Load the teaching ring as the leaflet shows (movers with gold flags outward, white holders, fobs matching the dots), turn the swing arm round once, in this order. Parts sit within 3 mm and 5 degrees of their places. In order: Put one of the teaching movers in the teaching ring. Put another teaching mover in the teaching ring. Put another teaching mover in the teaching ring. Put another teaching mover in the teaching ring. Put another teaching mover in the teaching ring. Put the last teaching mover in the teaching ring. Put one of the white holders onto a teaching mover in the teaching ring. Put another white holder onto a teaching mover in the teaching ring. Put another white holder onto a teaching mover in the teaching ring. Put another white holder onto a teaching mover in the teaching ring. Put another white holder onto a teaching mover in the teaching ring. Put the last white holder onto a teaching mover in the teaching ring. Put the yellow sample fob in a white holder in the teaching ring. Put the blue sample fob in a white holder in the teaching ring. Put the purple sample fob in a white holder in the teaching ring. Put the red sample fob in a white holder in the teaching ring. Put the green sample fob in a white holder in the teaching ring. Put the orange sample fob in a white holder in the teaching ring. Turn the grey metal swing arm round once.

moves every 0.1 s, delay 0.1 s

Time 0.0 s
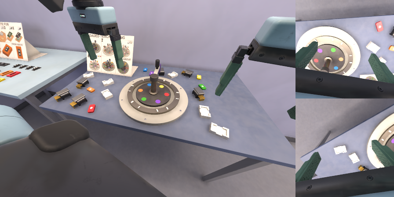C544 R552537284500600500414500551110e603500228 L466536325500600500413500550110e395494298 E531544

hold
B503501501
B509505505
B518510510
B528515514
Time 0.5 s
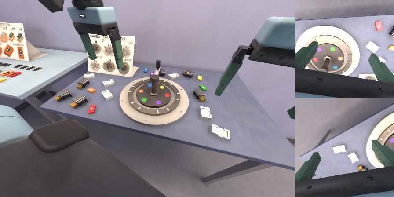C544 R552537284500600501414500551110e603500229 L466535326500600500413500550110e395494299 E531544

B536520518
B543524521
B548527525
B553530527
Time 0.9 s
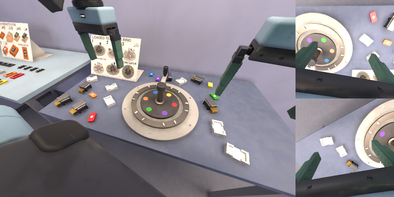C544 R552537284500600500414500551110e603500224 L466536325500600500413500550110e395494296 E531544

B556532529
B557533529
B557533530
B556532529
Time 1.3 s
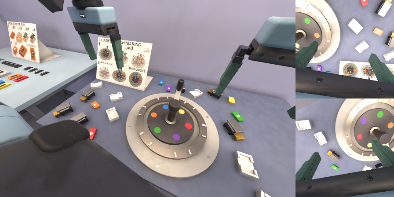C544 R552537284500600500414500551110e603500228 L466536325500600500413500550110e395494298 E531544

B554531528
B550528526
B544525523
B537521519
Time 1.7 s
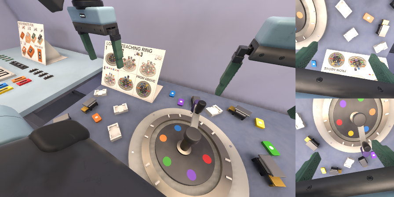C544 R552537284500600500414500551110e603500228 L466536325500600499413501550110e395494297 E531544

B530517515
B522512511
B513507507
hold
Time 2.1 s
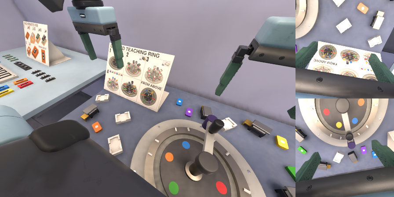C544 R552537284500600500414500551110e603500226 L466536325500600499413501550110e395494297 E531544

hold
hold
hold
hold
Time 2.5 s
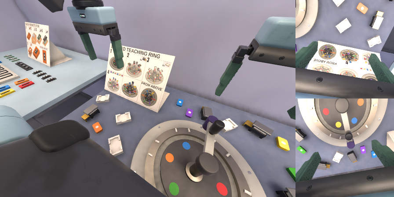C544 R552537284500600500414500551110e603500228 L466536325500600500413500550110e395494298 E531544

hold
hold
hold
E488499
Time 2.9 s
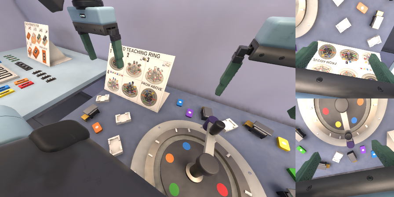C544 R552537284500600500414500551110e603500228 L466536325500600500413500550110e395494298 E531544

E462496
E430493
E406491
E401491
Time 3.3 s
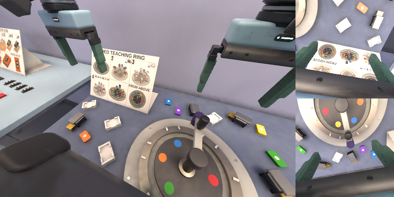C543 R537537295500600500404500529110e600500253 L444536314500600500404500528110e381494271 E517543

E418493
E449496
hold
hold
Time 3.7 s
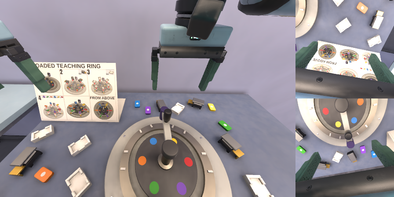C541 R517538302500600500400500501110e589501279 L422537295500600500400500500110e374495236 E501541

hold
hold
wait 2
R500506508500499500462 L496500496500495500462
R500513517500498500500 L491501491500488500500
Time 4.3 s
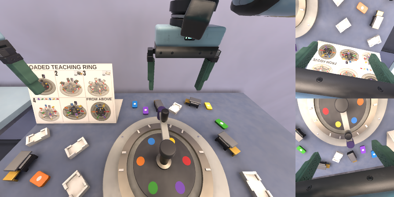C541 R517538303500600500400500500109e588501281 L421537294500600500400500498109e373495234 E500541

R500521526500496500500 L485503487500482500500
R500527532500495500500 L481505483500478500500
R500533536500495500500 L479508480500474500500
R500537537500495500500e493520512 L478511479500472500500
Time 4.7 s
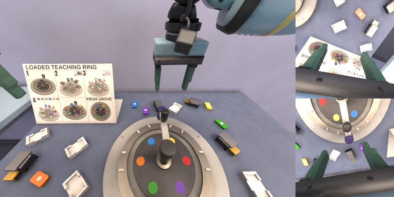C541 R517548315500600500400500494072e586510286 L414538287500600500405500469072e368500226 E500541

R500540537500495500500e491521512 L477513479500471500500
R501541537501495500500e490522512 L477515479500472500500
R501542536501495500500 L477517479499472500500
R500542535501495500500 L478519480499472500500e485536484
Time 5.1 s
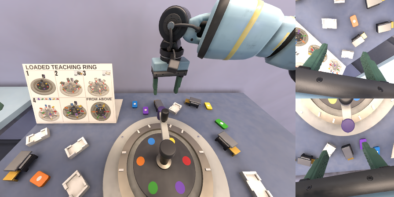C541 R517566331500600500401500486072e581519291 L404545278501600501427501432072e359514218 E500541

R500543535500495500500 L479519481500475500500e488537485
R500541532500495501500 L482518483500479501500e488545493
R500531523 L488514488499484501500e492538502
R500519514501498500500 L494509493499489500500e497521501
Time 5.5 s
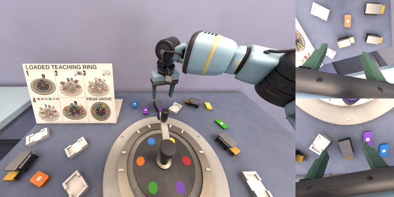C541 R517582344500600499402500479072e576528295 L397552271501600501452501412072e355529214 E500541

R500512509 L496505495500491500500e499506493
R501512508501499500500 L496505494500491501500e500497487
R500512508 L496506494500491500500e502489481
R500514509500499500500 L495509493500489500500e505480472
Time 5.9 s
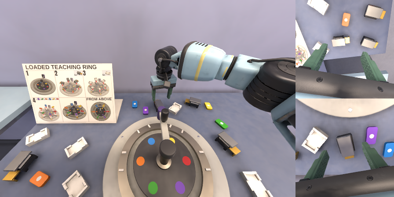C541 R517589349500600500403500477072e573532296 L395555268500600500467500406072e354534212 E500541

R500515510500498500500 L490515488500480500500
R500514509 L487522483500472500500
R500508505 L486525482500470500500
L486526482500470500500
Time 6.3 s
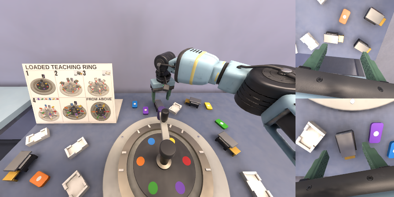C541 R517596353500600500403500475072e570536297 L391562263500600500496500400072e358523195 E500541

R500500500 L486527483500470500500
L486527483501470500500
L487528483501471500500
L487529483500471500500e510498480
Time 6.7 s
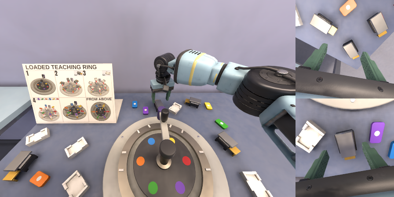C541 R517596353500600500403500475072e569537297 L384575254500600500546500411072e367515178 E500541

L487530483500471500500e509500483
L487530484500472500500e509496486
L488528485500475500500e508495490
L490525487500479500500
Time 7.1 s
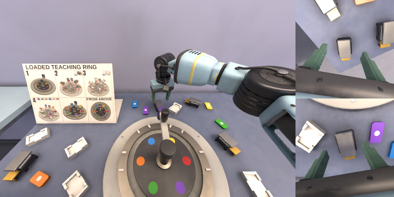C541 R517596353500600500403500475072e570537297 L379589247500600500579500439072e371515172 E500541

L493520490500484501500
L495513494500490501500
L498506497500495500500
hold
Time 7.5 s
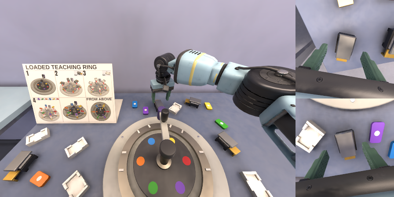C541 R517596353500600500403500475072e570537297 L376596243500600500590500457072e372513171 E500541

L500500500
hold
Le499504499
Le497513496
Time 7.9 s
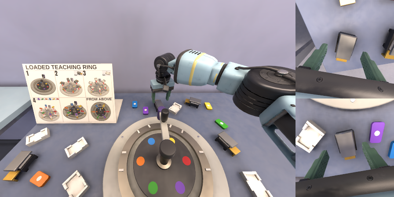C541 R517596353500600500403500475072e569537297 L376596243500600500590500457072e372513171 E500541

Le495522494
Le495524493
Le495525494
Le495526496
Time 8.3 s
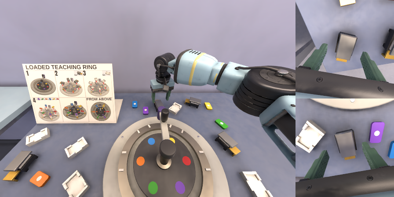C541 R517596353500600500403500475072e569537297 L376596243500600500590500457072e370524168 E500541

Le496525497
L500501500e497524497
Le497525498
Le498520498
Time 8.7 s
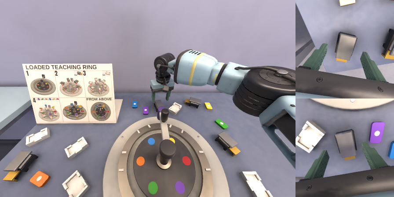C541 R517596353500600500403500475072e569537297 L376597243500600500590500457072e369532167 E500541

hold
hold
hold
hold
R498509501 L501509498
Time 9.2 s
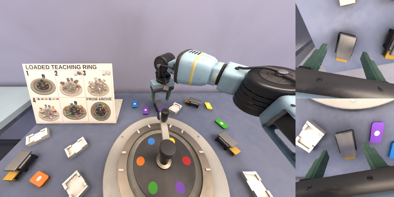C541 R517596353500600500403500475072e569537297 L376596243500600500590500457072e368537166 E500541

R496518501 L501518496499501499500e500503499
R497522500 L500521497e500504499
R499521500 L500521500500500500500e498502503
R500517499 L501516500
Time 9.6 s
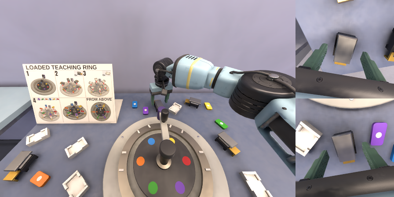C541 R516602354500600500403500475072e568540297 L376603242501600499590499456072e368538166 E500541

R500510500500500500467 L500510500500500500466
L500505499500500500500
L500501500
hold
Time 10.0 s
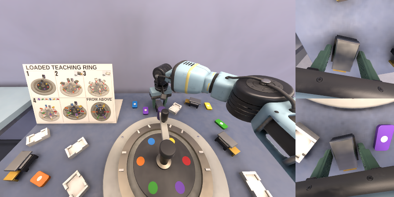C541 R516608354500600500403500475048e568543297 L376608242501600499590499456048e367539167 E500541

R500498499500501500500 L500499501
R502491497500503500500 L502492502500501500500
R506482492500506500500 L506483505500503500500
R515477482500514500500 L515477513500506500500
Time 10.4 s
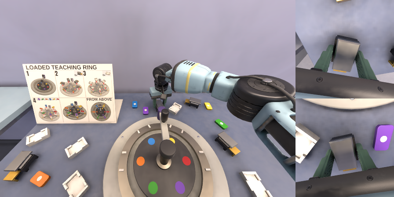C541 R517605353500600500402500479047e571540297 L377606243501600499590499456047e367538168 E500541

R523476473500522500500 L524475521500509500500e485504526
R528477466500527500500 L530477527500512500500e480509537
R530479460499530500500 L533479531500514500500
R529480458499532500500 L535482534500514500500
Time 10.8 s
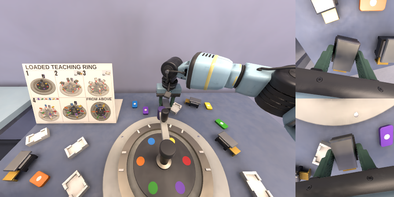C541 R527595340500600501401500513047e590532292 L387595253500600500582500442047e359540183 E500541

R528482456499533500500e543482477 L537486533500514500500
R526487454499533500500e539484476 L535492530500514500500
R525493453499534500500e536491476 L533495526500513500500
R522500451499534500500e533495476 L536493522500512500500
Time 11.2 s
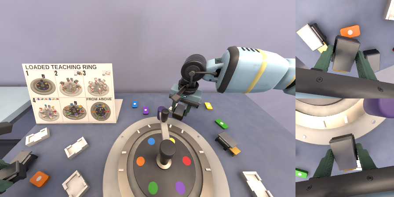C541 R539589321500600501419500559047e608526282 L403590266500600499567499426047e354543211 E500541

R520506450499534500500e530497476 L540488519501512499500
R518507449499534500500 L546488518501513499500
R515506448499534500500 L551491517500515500500
R513506451499532500500 L555495515500516500500
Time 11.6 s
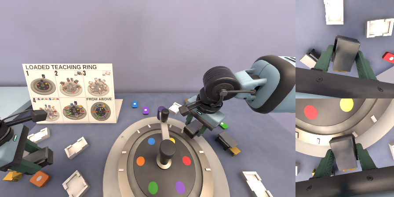C541 R547591299500600500458499591047e621526271 L422586275500600500552500414047e358544239 E500541

R511507457499528499500e516501482 L556498513500515500500e533500567
R508507467500521499500e511500487 L556501509500515500500e538499562
R505506477500514500500e507501492 L557505505500516500500e542501558
R502503488499507500500 L557509501500516499500e546504551
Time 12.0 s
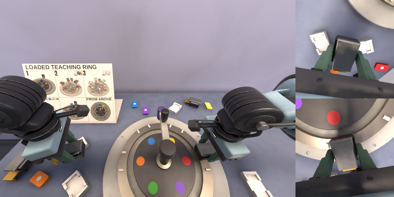C541 R551593283500600501492499600047e625526266 L443586280500600500533500406047e369545262 E500541

L556511498500515499500
R500500500500500500500 L550512496500514499500
L543513494500512500500
L533513495500509500500
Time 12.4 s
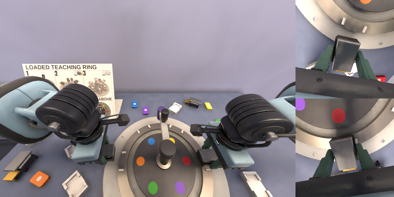C541 R552595280500600500499500600047e626527265 L469591279500600499508499400047e395548285 E500541

L522510497501506499500
L510505498
L503501499
L500500500
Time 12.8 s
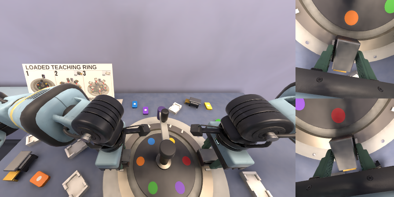C541 R552595280500600500498500600047e626527265 L477595278500600500501500400047e401550288 E500541

hold
R500500500 L499501500
R500506500500501501500 L498506500499500500500
R501512500 L498512501
R501514500501500501500 L498514501499501500500
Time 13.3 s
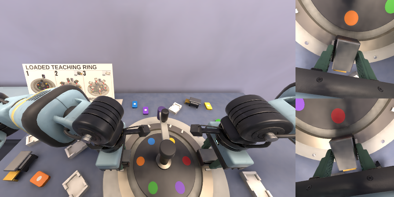C541 R552597280499600500499500600047e627528265 L477597278501600499501499400047e400552287 E500541

R500512500 L499513500
R500509500500500500500 L500509500
R500506500500500500515 L500506500500500500515
hold
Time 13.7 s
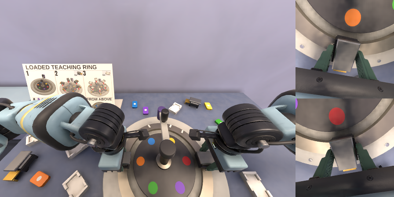C541 R552601281499600501499499600047e627531266 L477602278501600499500499400047e400555287 E500541

hold
hold
R500498500 L500498500
R500490501 L499490500e500489501
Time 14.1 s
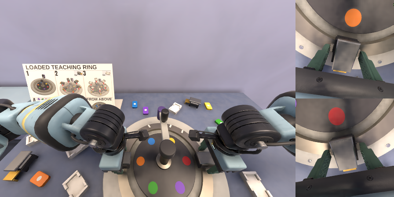C541 R552602280499600501499499600062e627531266 L477602278501600499500499400062e400555287 E500541

R501481504 L496481500500501501500e498485501
R504477516500503499500 L484478502500508501500e486485494
R507478530500505498510 L469479505500515501510
R508483543499507497500e493490506 L455483507501521502500
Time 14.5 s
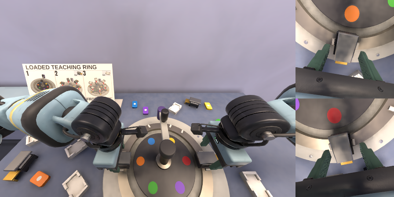C541 R553594286500600501502499600062e627527265 L472594279500600499492499400063e393549284 E500541

R510489551499508497500e488492511 L447489508501525502500
R512492555500508497500e486496514 L444492507500526502500
R512494555500508497500e485498516 L444494506500526503500
R512497555500508497500e482498518 L444496504501527503500
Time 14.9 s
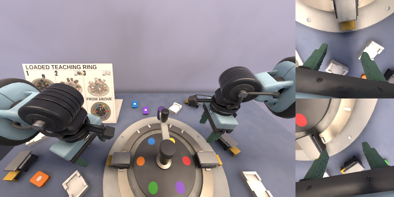C541 R558589308504600499514500599072e621524270 L449589282497600501456499410072e373547266 E500541

R512500556500509497500 L444498502502528502500
R512503556500509497500 L444500500502528502500
R512505555500508497500 L444502498502527502500
R512508555500508497500 L445504495502527502500
